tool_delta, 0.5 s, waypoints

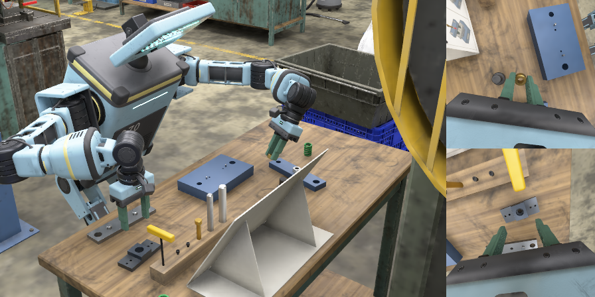R -234 818 1185, 0 100 0, -64 0 -77, 61. L 150 820 1546, -43 88 -20, -43 0 90, 22. Base. Camera 940, 0 46 89, 100 1 0

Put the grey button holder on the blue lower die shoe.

R502499596500501486497 L500500500500500500478 B500500500
